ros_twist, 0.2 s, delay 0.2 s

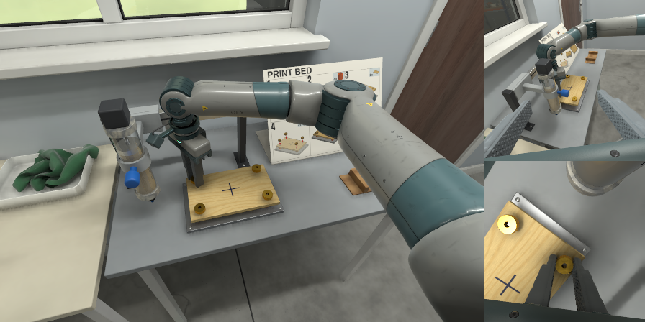R 611 1 56, 0 0 -100, 87 49 0, 27. L 402 311 391, 37 -82 -44, -91 -41 0, 110. Base. Head -14 44. Camera 134 -17 571, 70 -17 -70, -24 -97 0

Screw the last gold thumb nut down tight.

right_twist: {linear: {x: 0.000, y: 0.000, z: 0.000}, angular: {x: 0.00, y: 0.00, z: 0.00}}
right_gripper: {position: 0.042}
left_twist: {linear: {x: 0.000, y: 0.000, z: 0.000}, angular: {x: 0.00, y: 0.00, z: 0.00}}
left_gripper: {position: 0.110}
cmd_vel: {linear: {x: 0.000, y: 0.000}, angular: {z: 0.00}}
head: {pan: 0.00, tilt: 0.00}
